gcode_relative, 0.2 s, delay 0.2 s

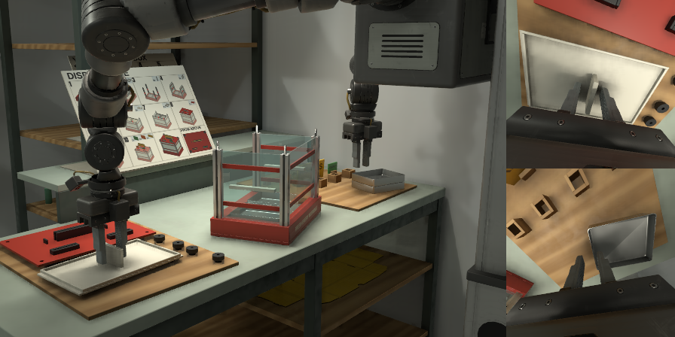R 439 -450 93, 0 0 -100, -35 -94 0, 25. L 530 387 41, 0 0 -100, -4 -100 0, 36. Base. Camera -358 1064 454, 61 -76 -22, -78 -62 0

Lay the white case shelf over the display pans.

T2 G91 G1 X0.0 Y0.0 Z0.0 A0.0 B0.0 C0.0 S0.0
